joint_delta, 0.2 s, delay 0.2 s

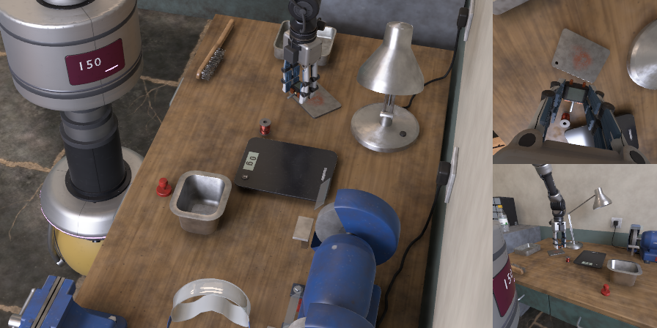R joints -49 65 76 0 38 -53, 401 429 82, 0 0 -100, 98 20 0, 45. Torso joints 155. Camera 1674 -479 1389, -60 36 -71, 51 86 0

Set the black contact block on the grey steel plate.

R447581345498571508493
